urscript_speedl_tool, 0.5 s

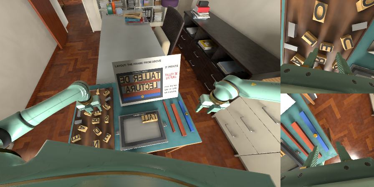R 345 524 246, 0 100 0, 99 0 -13, 50. L -277 590 278, 0 100 0, 96 0 29, 52. Base. Camera 654, 0 83 56, 100 0 0

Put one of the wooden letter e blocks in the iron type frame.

speedl(in_tool([0.000, 0.000, 0.000, 0.00, 0.00, 0.00]), a=5) # right
rq_move(140) # right
speedl(in_tool([0.002, -0.002, 0.001, 0.00, 0.00, -0.01]), a=5) # left
rq_move(134) # left
set_base([0.000, 0.000, 0.000])
